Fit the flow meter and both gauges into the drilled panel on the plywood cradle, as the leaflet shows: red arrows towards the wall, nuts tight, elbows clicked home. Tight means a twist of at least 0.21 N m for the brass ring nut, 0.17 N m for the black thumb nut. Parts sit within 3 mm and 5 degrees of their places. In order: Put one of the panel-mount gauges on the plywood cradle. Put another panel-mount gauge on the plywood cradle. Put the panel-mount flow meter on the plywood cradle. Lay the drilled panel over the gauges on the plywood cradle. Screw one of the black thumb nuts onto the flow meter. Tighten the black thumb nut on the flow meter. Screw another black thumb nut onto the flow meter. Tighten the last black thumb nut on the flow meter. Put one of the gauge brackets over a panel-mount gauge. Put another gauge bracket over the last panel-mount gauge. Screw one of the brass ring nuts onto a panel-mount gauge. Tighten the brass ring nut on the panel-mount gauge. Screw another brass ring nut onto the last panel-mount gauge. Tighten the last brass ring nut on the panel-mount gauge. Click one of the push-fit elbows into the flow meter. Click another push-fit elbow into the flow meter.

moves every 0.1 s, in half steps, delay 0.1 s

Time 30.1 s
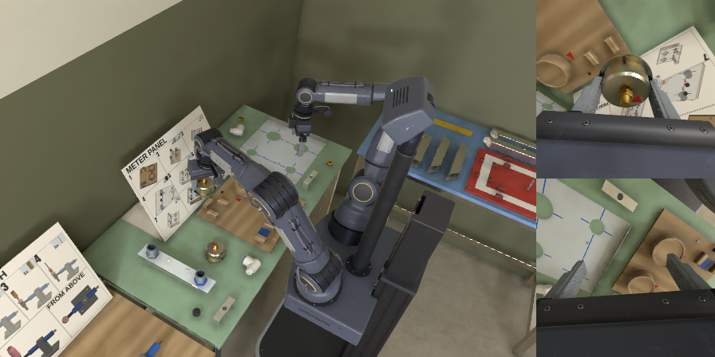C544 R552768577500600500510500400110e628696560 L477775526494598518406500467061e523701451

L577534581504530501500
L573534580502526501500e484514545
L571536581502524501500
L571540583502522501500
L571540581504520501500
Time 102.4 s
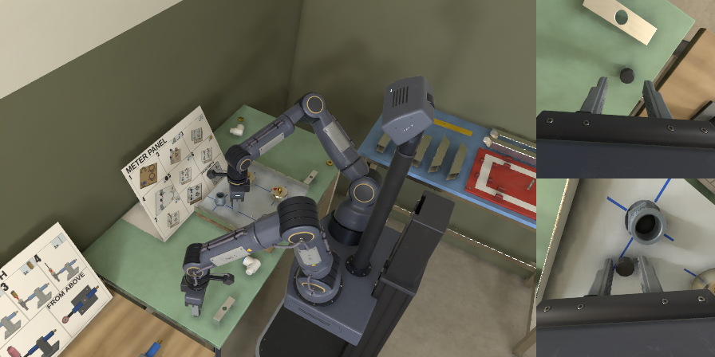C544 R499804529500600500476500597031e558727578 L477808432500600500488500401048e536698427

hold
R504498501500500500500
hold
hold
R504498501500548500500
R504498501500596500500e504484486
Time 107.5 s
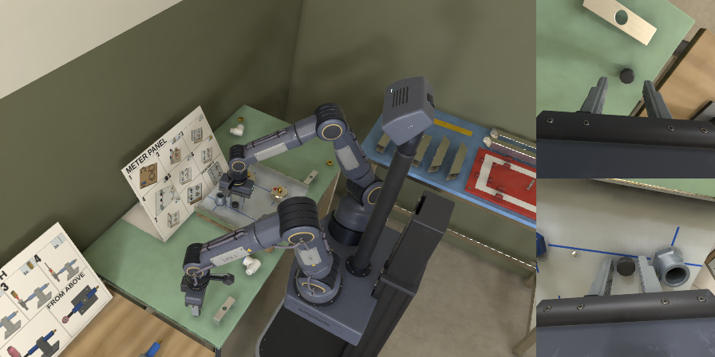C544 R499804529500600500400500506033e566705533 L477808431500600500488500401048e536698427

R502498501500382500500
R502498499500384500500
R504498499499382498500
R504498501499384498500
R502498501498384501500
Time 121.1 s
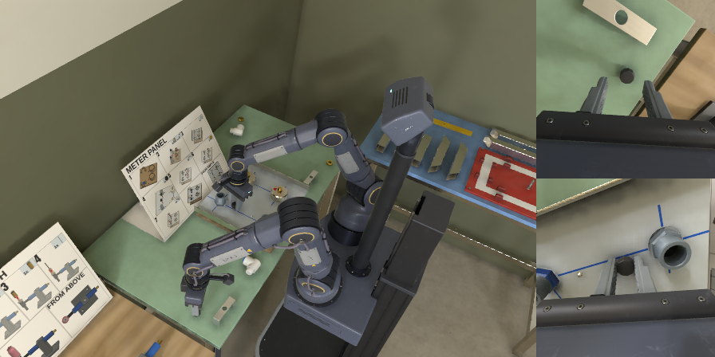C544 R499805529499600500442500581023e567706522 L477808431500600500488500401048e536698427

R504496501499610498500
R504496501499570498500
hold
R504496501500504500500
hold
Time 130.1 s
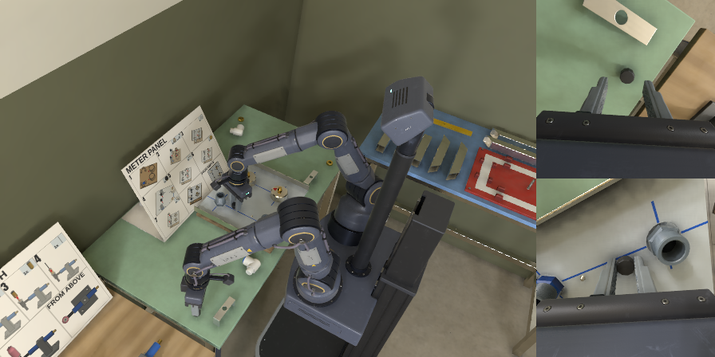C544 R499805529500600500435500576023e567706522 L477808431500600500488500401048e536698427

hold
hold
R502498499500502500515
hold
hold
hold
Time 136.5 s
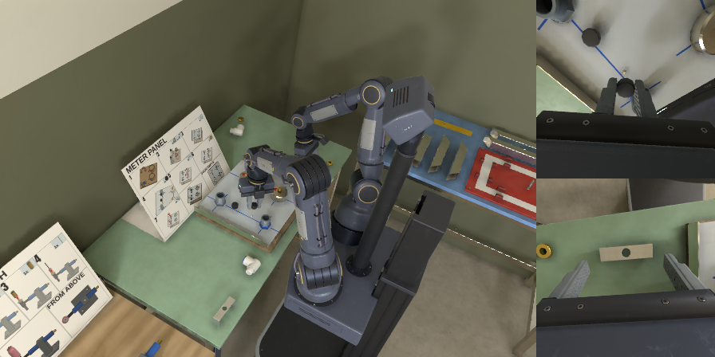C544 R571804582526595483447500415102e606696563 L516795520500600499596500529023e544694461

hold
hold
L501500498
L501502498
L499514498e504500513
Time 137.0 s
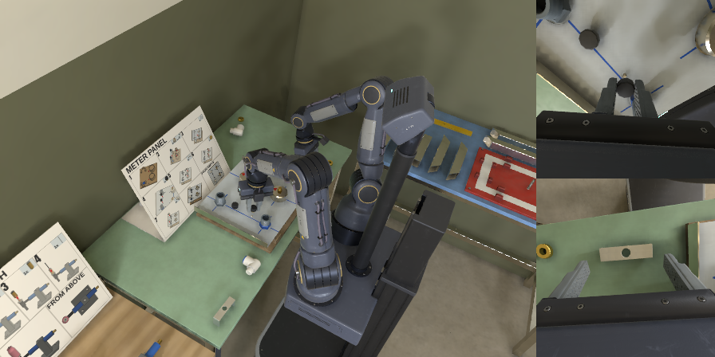C544 R570804582526595483447500415102e606696563 L515798520500600500596500528023e544694463

L499524498e510502524
L499524498e510502524
L499516498e507502517
R501498498 L501512498e507502515
L501510498e508502512
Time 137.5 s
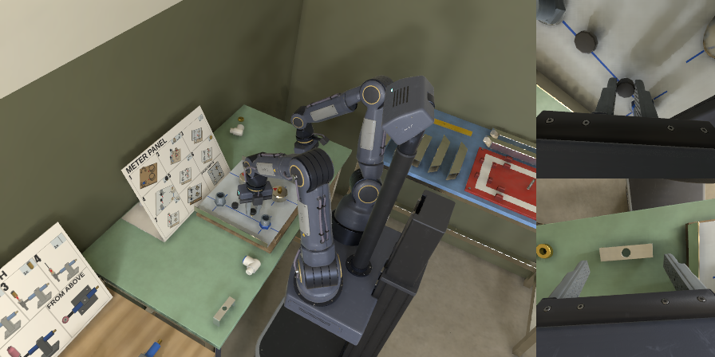C544 R570804582526595483447500415102e606696563 L515803520500600499596500528023e546695467

L502506499
hold
hold
L500502500501548502500
L502502499501598502500
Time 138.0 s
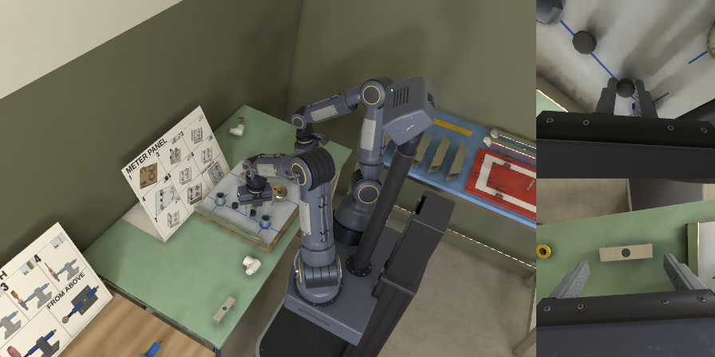C544 R570804582526595483447500415102e606696563 L515804520500600499597500526023e546695468

L500502500500622500500
L500502500500622500500
L500502500502620499500
L500502500502622499500
L500502500500622500500
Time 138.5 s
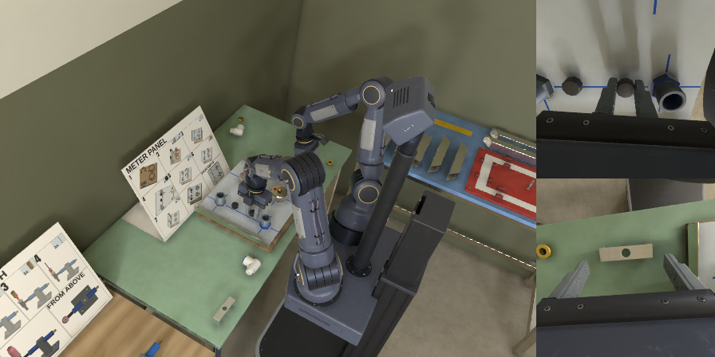C544 R570804582526595483447500415102e606696563 L515804520500600500568500427023e538696463

L500502500500622500500
L500500500500620500500
L500500500500624500500
L500500500500622500500
L500500500500622500500
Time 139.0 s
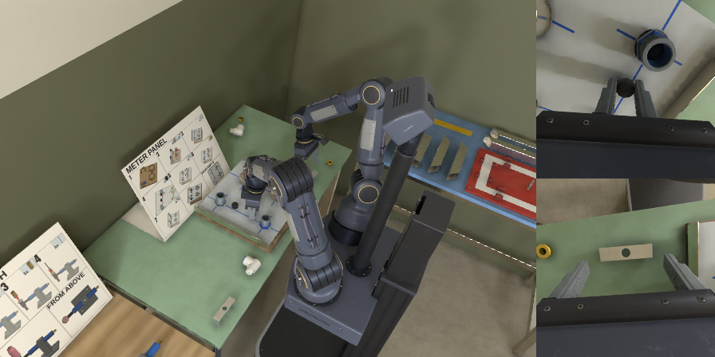C544 R570804582526595483447500415102e606696563 L515804520500600500465500406023e531698459

L500500500500624500500
L500500500500622500500
L500500500500622500500
L500500500502622499500
L500500500502624499500
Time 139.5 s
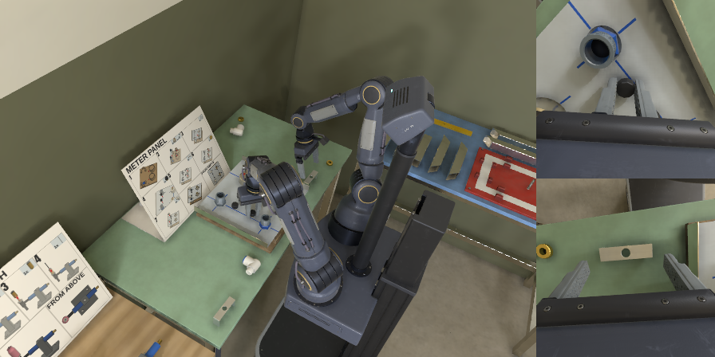C544 R570804582526595483447500415102e606696563 L515804520500600499401500489023e525701456

L502500501500624500500
L502500501500622500500
L502500499502624499500
L502500499502624499500
L502500499500620500500
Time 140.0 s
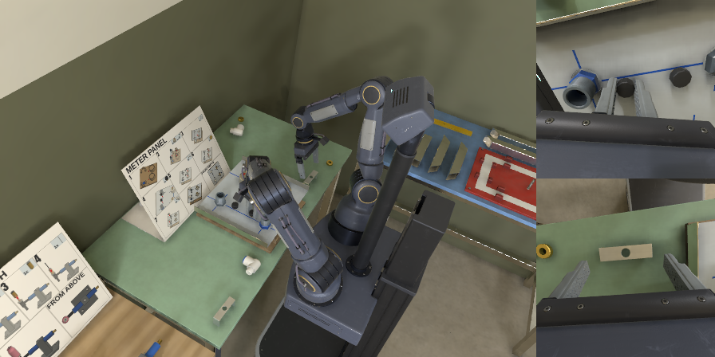C544 R570804582526595483447500415102e606696563 L515804520500600500438500579023e519703454

L502500499500620500500
L502500499500622500500
L502500499500622500500e465526488
L502500499500622500500
L502500499500624500500
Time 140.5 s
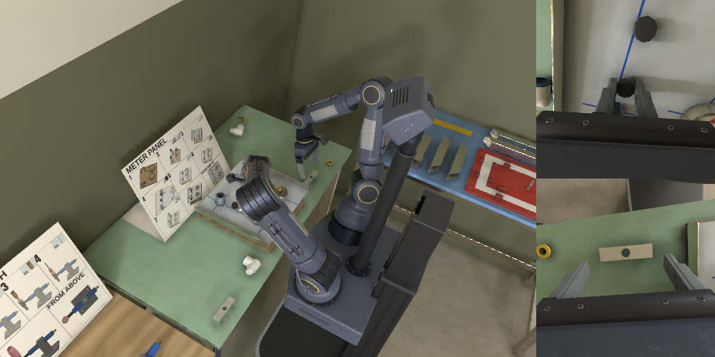C544 R570804582526595483447500415102e607696563 L515804520500600500552500585023e510710450

L502500499500618500500
L502500499500604500500
L502500499500586500500
L502500499500574500500e467532494
L502500499500550500500e464536492
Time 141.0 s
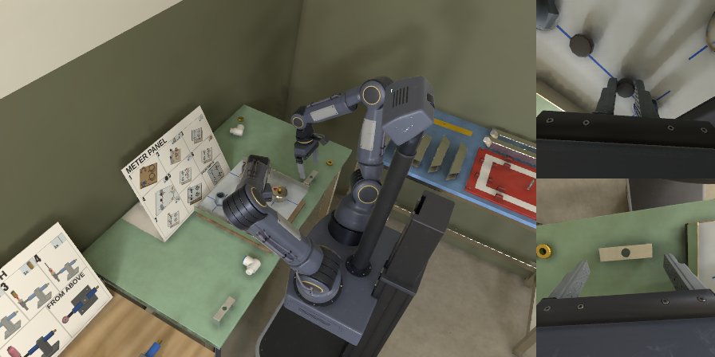C544 R570804582526595483447500415102e607696563 L515804520500600500600500508023e503716448

L502500499502520499500
hold
L502500499500500500500
hold
L502500499500500500515
L502500499500500500510
hold
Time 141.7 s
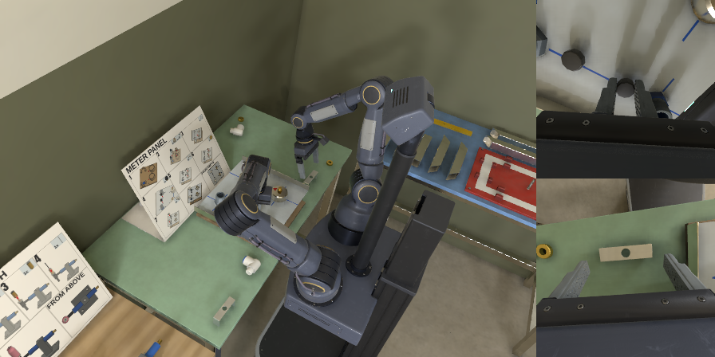C544 R570804582526595483447500415102e607696563 L515804520500600500600500492023e500719448

hold
hold
hold
L499498498500496500500
L499498498500462500500
L501498498500416500500
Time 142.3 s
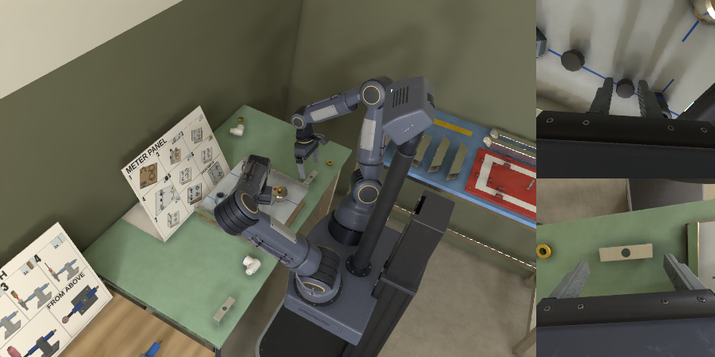C544 R570804582526595483447500415102e607696563 L515804520500600500600500496033e501718448

L502498499500390500500
L502498499500382500500
L502500499500384500500
L501498498501384502500
L501498498501382502500
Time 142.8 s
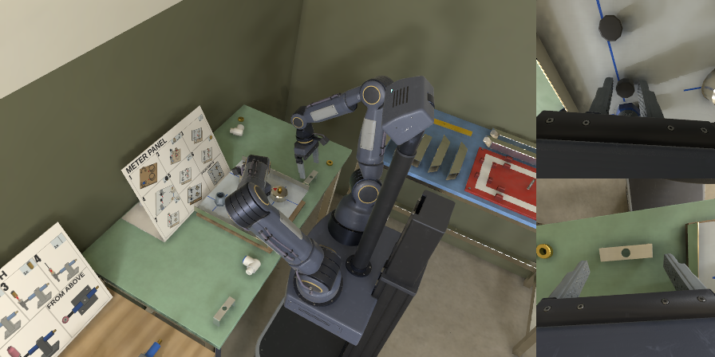C544 R570804582526595483447500415102e607696563 L515804520500600500557500582033e509711450

L502498499500380500500
L502500499500384500500
L500500500500382500500
L501498498500382500500e521486506
L501498498500384500500
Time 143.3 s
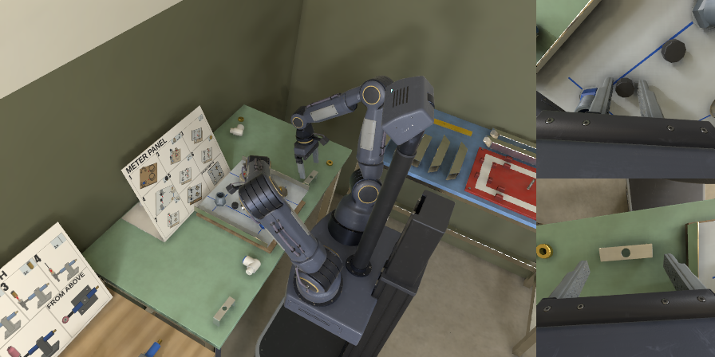C544 R570804582526595483447500415102e607696563 L515804520500600500453500588033e516705453

L501498498500382500500
L502498499500382500500
L502498499500382500500
L501500498500382500500
L499500498500384500500
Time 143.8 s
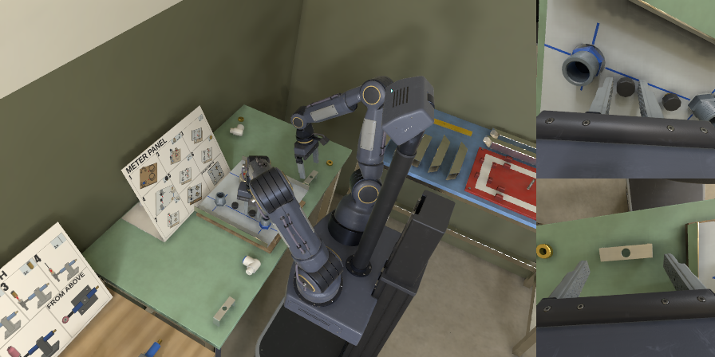C544 R570804582526595483447500415102e607696563 L515804520500600500400500499033e523702455

L501498498500384500500
L502498499500380500500
L502498499501380502500
L499498498501382502500
L501498498502384499500
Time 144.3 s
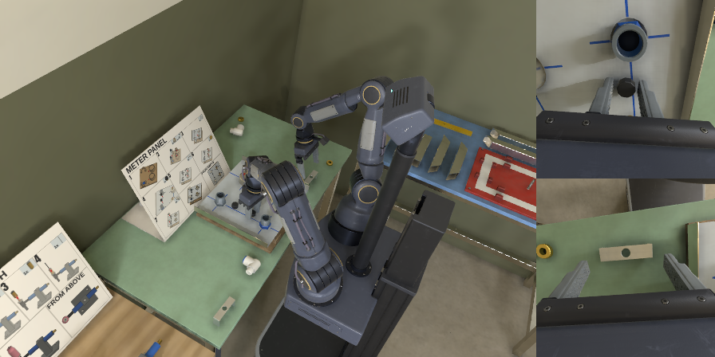C544 R570804582526595483447500415102e607696563 L515804520500600500453500412033e530699459

L501500498502382499500
L502500499500382500500
L501500498500382500500
L499498498500382500500
L501498498500382500500
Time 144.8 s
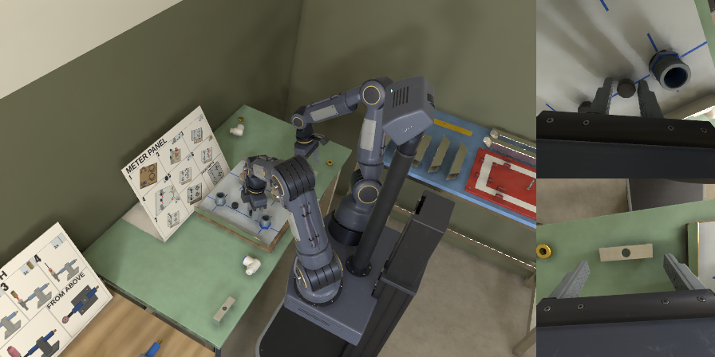C544 R570804582526595483447500415102e607696563 L515804520500600500556500417033e537697462

L502498499500384500500
L502500499502384499500e521496514
L499500498502386499467
L501500498500422500500
L502498499500466500500
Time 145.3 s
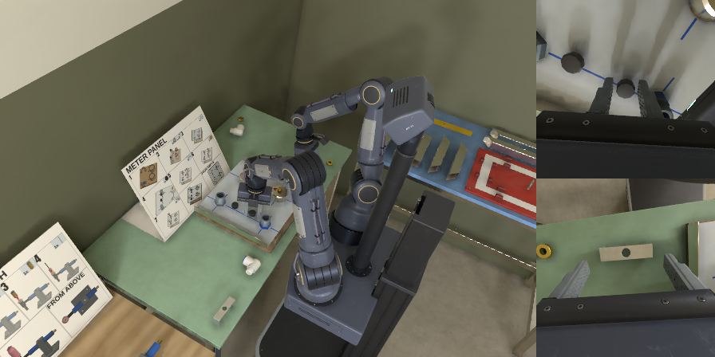C544 R570804582526595483447500415102e606696563 L515804520500600500600500499033e542696465

hold
hold
hold
hold
hold
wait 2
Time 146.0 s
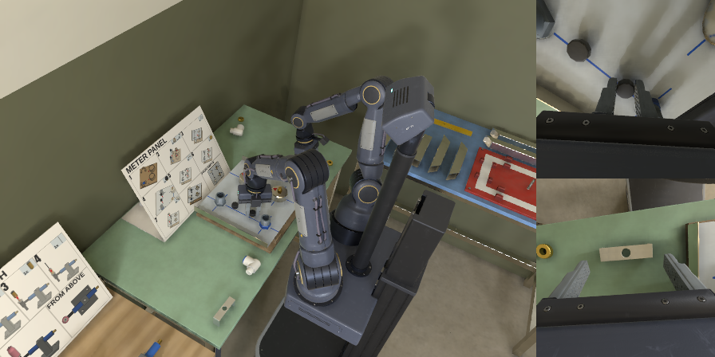C544 R571804582526595483447500415102e606696563 L515804520500600501599500514023e543695466

L501500496
L500500494
hold
L500500494498500501500
hold
L500500494498504501500
L500500494498538501500
L500500494498584501500
L500500494500610500500
L500500494501618502500
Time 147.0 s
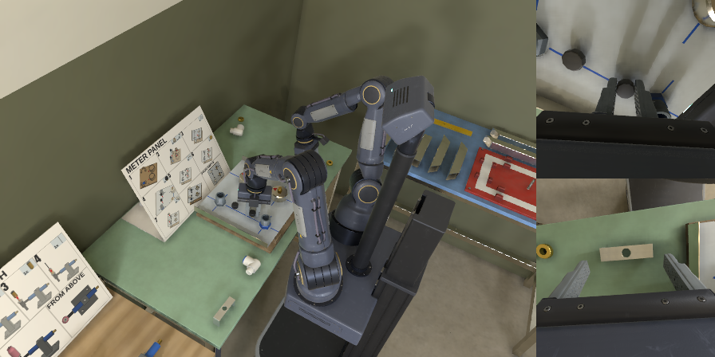C544 R571804582526595483447500415102e607696563 L515804520500600500597500475023e539696464

L500500494499620502500
L498500494499622502500
L498500494500620500500
L499500496500618500500
L499500496501620502500
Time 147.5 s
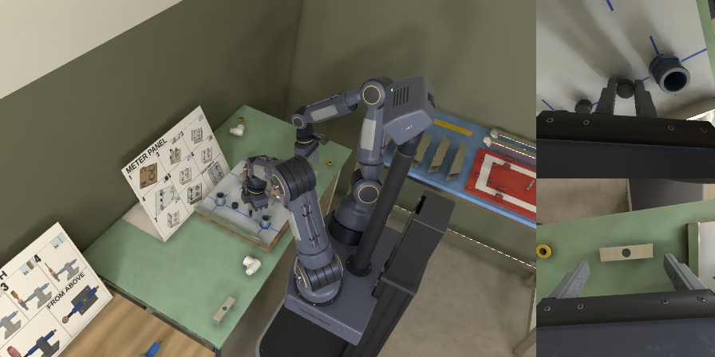C544 R571804582526595483447500415102e607696563 L515804520501600500522500402023e533698460

L499500496501618502500
L499500496501622502500
L499498498500618500500
L499498498500616500500
L499498498501620502500
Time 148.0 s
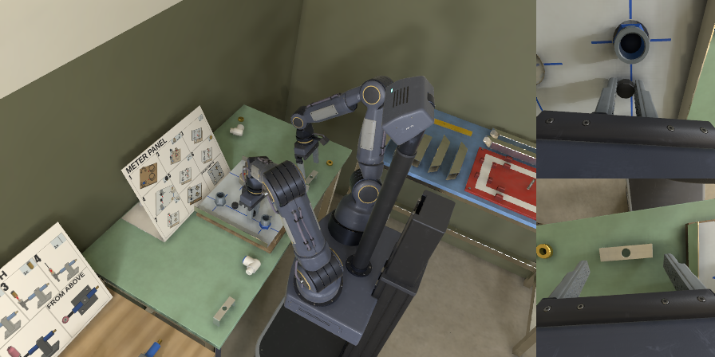C544 R570804582526595483447500415102e606696563 L515804519501600500432500426023e528699457

L499498498501620502500e469514487
L500498500500616500500
L500498500500616500500
L502498499501616502500
L502498499501618502500
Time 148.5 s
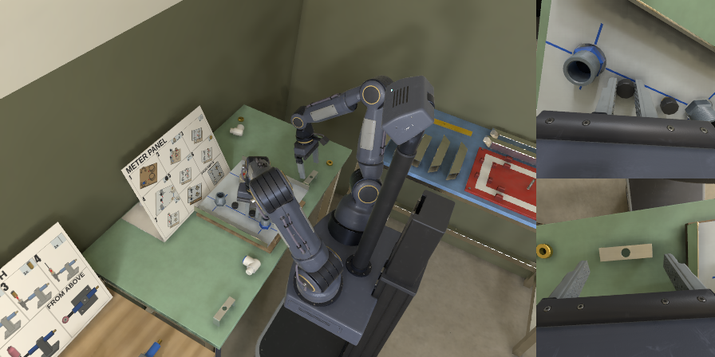C544 R570804582526595483447500415102e606695563 L515804519500600500407500537023e519704454

L502498499500616500500
L504498499500618500500
L504498499500616500500
L504498499500620500500
L503498497500618500500
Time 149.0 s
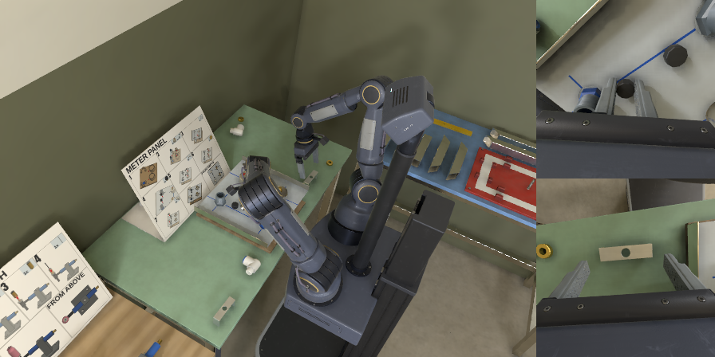C544 R570804582526595483447500415102e607695563 L515804520500600500489500599023e512708451

L503498497499616498500
L503498497499616498500
L505498496500616500500
L503498495500620500500e465532490
L503498495500618500500
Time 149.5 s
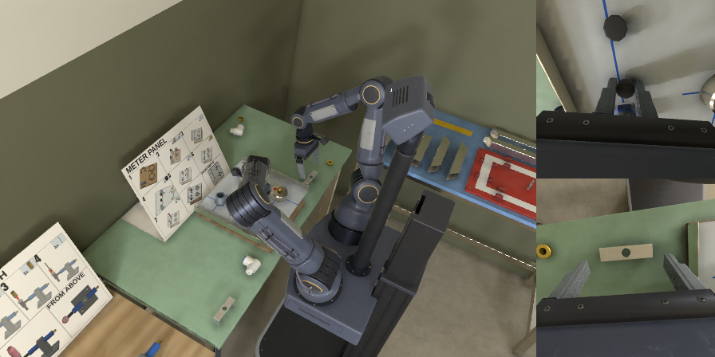C544 R570804582526595483447500415102e607695563 L515804520500600500576500565023e507713449

L503498495498616501500
L503498495498578501500
hold
L503498495498506501500
hold
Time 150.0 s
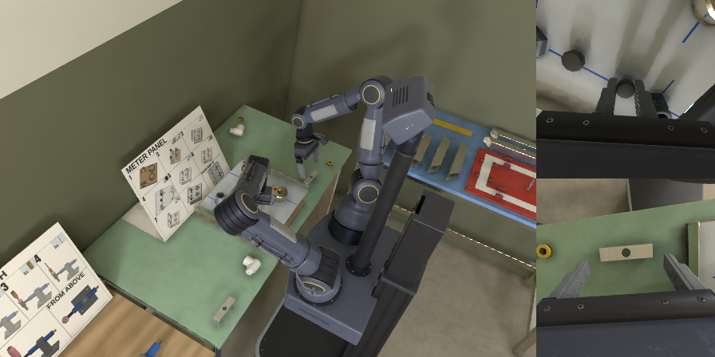C544 R570804582526595483447500415102e606695563 L515804520500600501600500492023e500719448

L500498494498500501514
L500498494498500501510
hold
hold
L501500498500494500500
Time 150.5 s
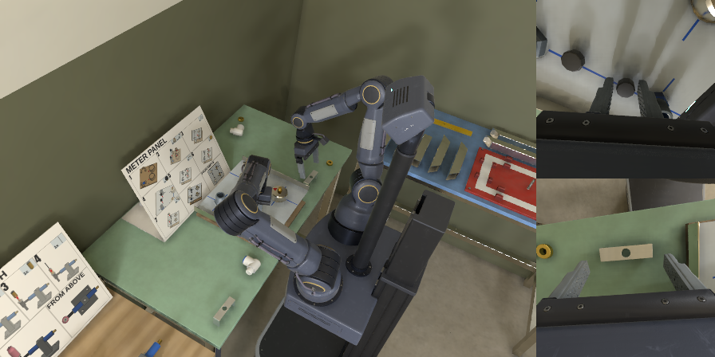C544 R570804582526595483447500415102e606695563 L515804519500600500600500492037e500719447

L502500499500460500500
L504498499500416500500
L504498499500388500500
L501498498500384500500
L499500498500382500500
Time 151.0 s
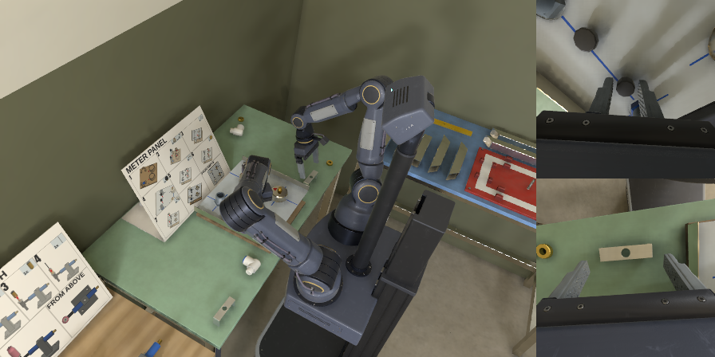C544 R570804582526595483447500415102e606695563 L515804519500600500586500551033e506713449

L500498500500382500500
L502498499500384500500e523482506
L502498499502380499500
L501498498500384500500
L501498498500382500500
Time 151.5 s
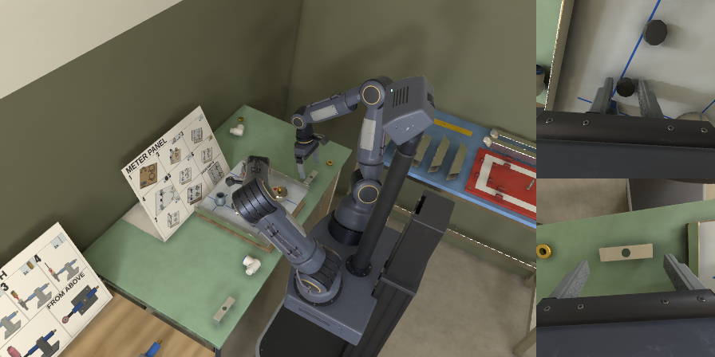C544 R570804582526595483447500415102e607696563 L515804519500600500506500600033e512709450

L502500499500384500500
L502498499500382500500
L501498498500382500500
L501498498500384500500
L501500498500384500500
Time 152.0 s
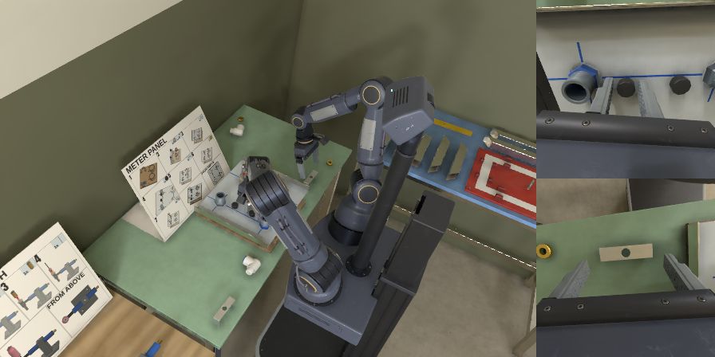C544 R570804582526595483447500415102e606696563 L515804519500600500409500542033e520703454

L500500500500382500500
L502498499500382500500
L502498499500382500500
L501498498500384500500
L499498498500384500500
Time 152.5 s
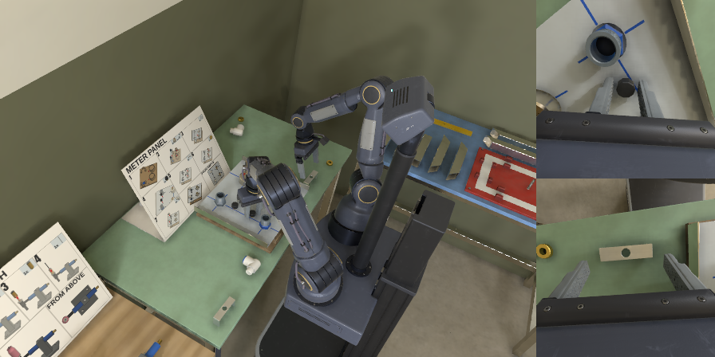C544 R570804582526595483447500415102e606696563 L515804519500600500420500440033e527700457

L499498498500380500500
L502500499500382500500
L502500499502384499500
L501498498502382499500
L501498498500380500500e520494511
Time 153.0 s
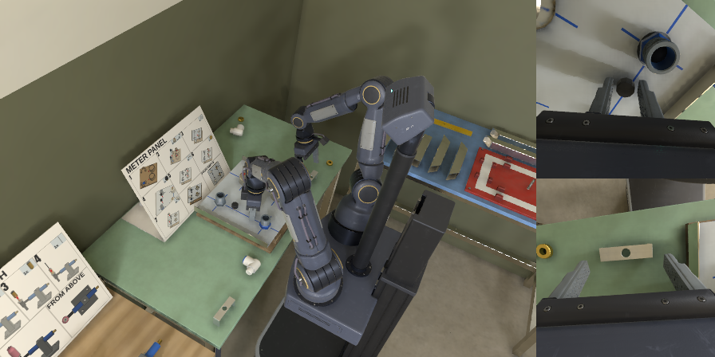C544 R570804582526595483447500415102e606696563 L515804520500600500516500401033e534697460

L501500498500384500500
L501500498500382500500
L501498498500380500500
L502498499500382500500
L502498499500388500467
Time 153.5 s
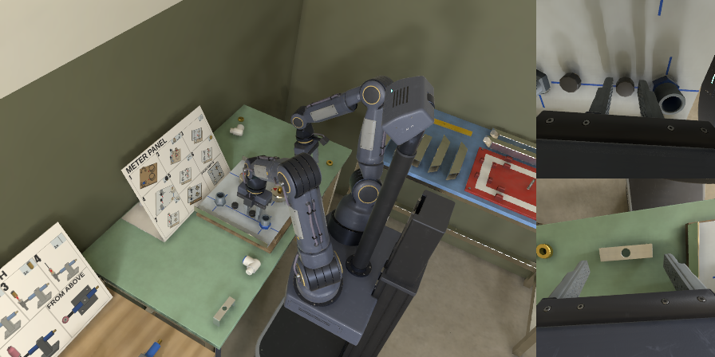C544 R570804582526595483447500415102e606696563 L515804519500600500591500459033e539696463

L501498498500422500500
L499500498501466502500
L501500498
L501500498500500500500
hold
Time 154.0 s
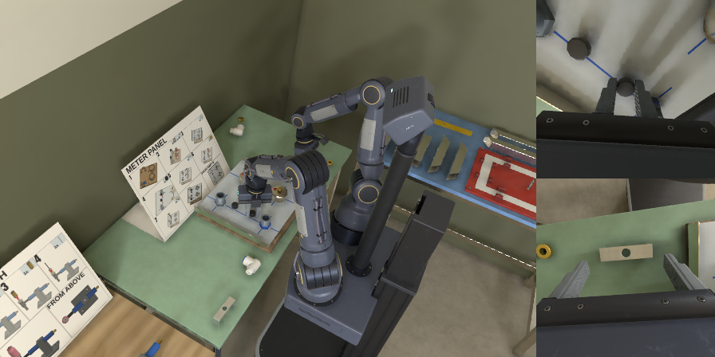C544 R570804582526595483447500415102e606696563 L515804520500600500599500514023e543695466

hold
L501500498500548500500
L501500498500596500500
L501500498500618500500
L501500498500618500500
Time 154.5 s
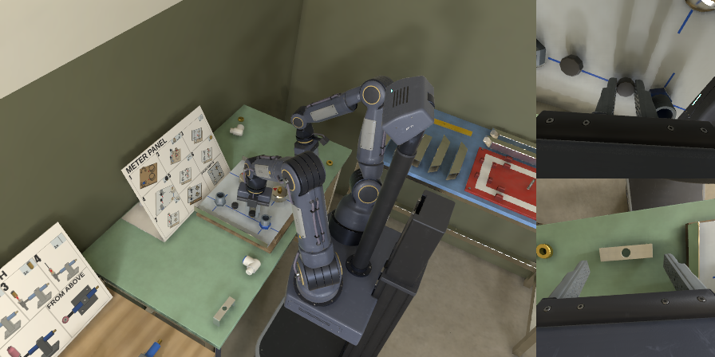C544 R570804582526595483447500415102e606696563 L515804520500600500591500459023e539696463

L501500498500616500500
L501500498500618500500
L501500498500620500500
L501500498501616502500
L501500498501616502500
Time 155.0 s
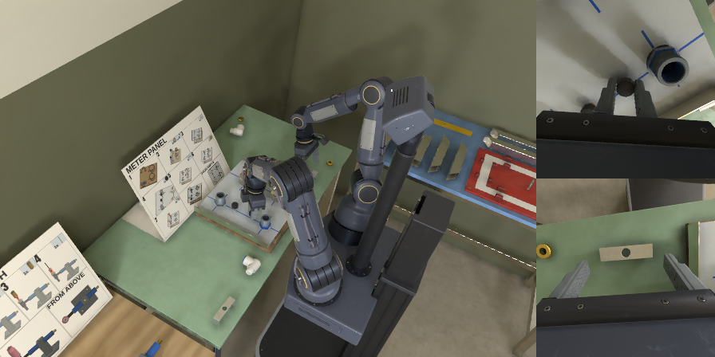C544 R570804582526595483447500415102e607696563 L515804520500600500518500402023e533697460

L501500498500618500500
L501500498500618500500
L501500498500618500500
L501500498498618501500e469514487
L501500498498616501500
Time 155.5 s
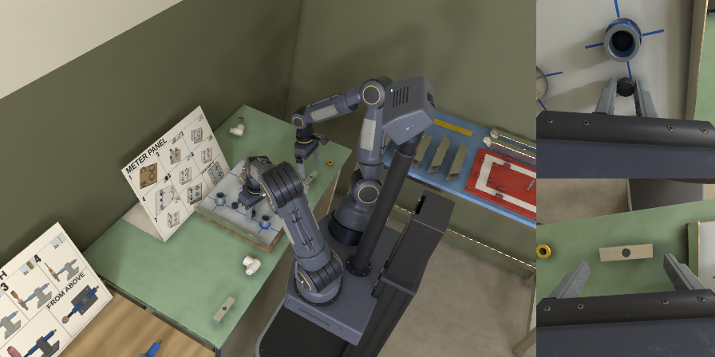C544 R571804582526595483447500415102e607696563 L515804520500600500415500448023e525700456

L501500498500616500500
L501500498500616500500
L501500498500618500500
L501500498500618500500
L501500498501618502500
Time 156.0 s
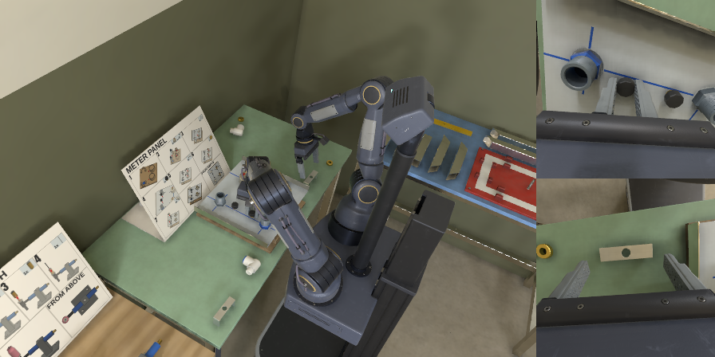C544 R570804582526595483447500415102e607696563 L515804520501600500414500551023e519704453

L501500498501616502500
L501500498500616500500
L501500498500616500500
L501500498501618502500
L501500498500620500500
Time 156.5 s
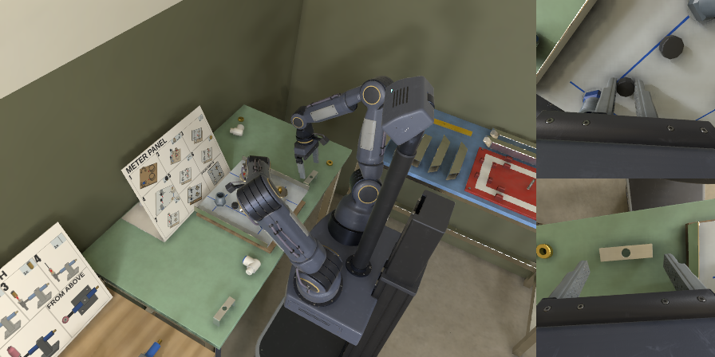C544 R570804582526595483447500415102e607696563 L515804520500600500493500600023e513707451

L501500498500618500500
L501500498500618500500e465528490
L501500498500618500500
L501498498500618500500
L501498498500618500500
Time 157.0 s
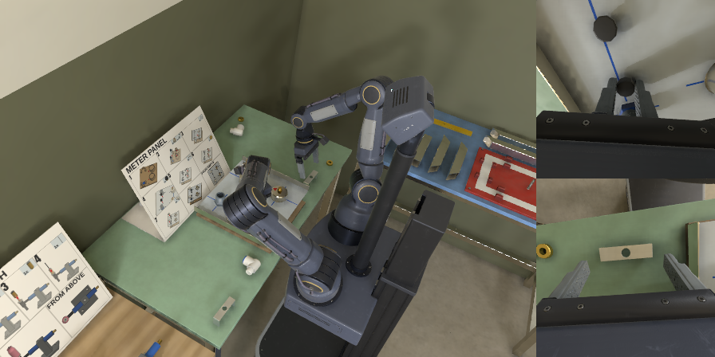C544 R570804582526595483447500415102e607696563 L515804520500600500590500544023e504715448

L501498498500610500500
L501498498500570500500
L501498498500528500500
hold
hold
